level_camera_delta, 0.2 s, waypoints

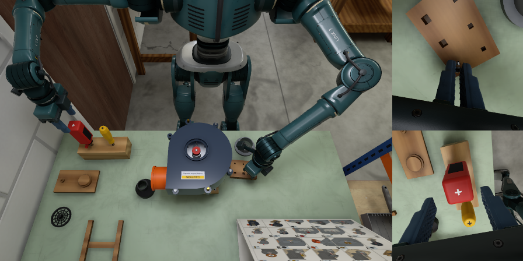R -424 617 392, 0 100 0, -3 0 100, 60. L 217 828 287, 0 100 0, 77 0 64, 8. Base. Camera 1635, -1 87 50, 100 1 0

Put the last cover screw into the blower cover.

R500500500500499501500 L499483501500500500492 B500500500
